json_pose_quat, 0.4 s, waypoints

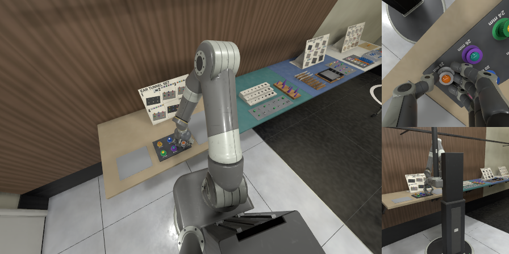R 447 64 43, 1 0 -100, 56 83 0, 30, tips 0 -26 175, 30 20 177, 0 28 178, -30 19 177. Base. Camera 9 136 871, 55 -16 -82, -28 -96 0
{"arm": {"position": [0.447, 0.064, 0.043], "rotation": [0.002, 0.291, 0.957, 0.001], "gripper": 0.030, "thumb": [0.000, -0.026, 0.175], "index": [0.030, 0.020, 0.177], "middle": [0.000, 0.028, 0.178], "ring": [-0.030, 0.019, 0.177]}, "base": [0.000, 0.000, 0.000]}

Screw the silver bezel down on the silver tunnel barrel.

{"arm": {"position": [0.447, 0.065, 0.042], "rotation": [0.000, 0.696, 0.718, 0.001], "gripper": 0.015, "thumb": [0.000, -0.025, 0.175], "index": [0.030, 0.024, 0.178], "middle": [0.000, 0.023, 0.177], "ring": [-0.030, 0.023, 0.178]}, "base": [0.000, 0.000, 0.001]}
